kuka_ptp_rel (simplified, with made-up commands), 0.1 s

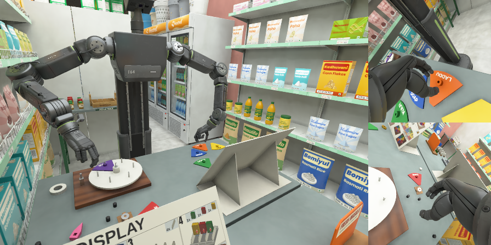R joints 4 67 -28 107 69 -40 -13, 440 -320 188, 0 0 -100, 82 57 0, 38, tips 13 14 104, 20 64 105, 6 65 105, -9 34 55, -18 33 50. L joints 33 72 -93 93 115 -45 -127, 218 337 49, 1 0 -100, 50 86 0, 35, tips 12 -16 104, 20 -63 106, 6 -63 105, -8 -34 56, -18 -32 50. Torso joints 937. Base. Camera 1103 -332 540, -81 49 -32, 51 86 3

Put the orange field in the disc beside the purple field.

R: GRIP(38.0)
L: PTP_REL {A1 -0.76, A2 -1.01, A3 -0.06, A4 -1.26, A5 0.31, A6 0.60, A7 -0.76}
L: GRIP(30.9)
L: SET_thumb({thumb_x 0.9, thumb_y -3.2, thumb_z 0.0})
L: SET_index({index_x -1.0, index_y 4.1, index_z 0.0})
L: SET_middle({middle_x 0.0, middle_y 3.3, middle_z 0.0})
